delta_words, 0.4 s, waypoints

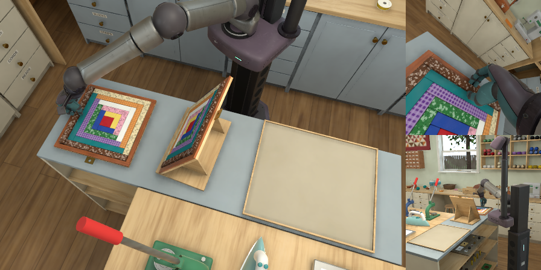R -475 981 599, 15 99 -1, -96 15 26, 17, tips 16 34 124, 24 66 125, 6 66 126, -10 43 56, -22 42 51. Base. Camera 1894, 1 89 45, 100 -1 0

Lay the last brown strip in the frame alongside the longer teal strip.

R near 2 tipnear 1 close 14t500503500i500499500m500499500r500499500l501499501 B500500500
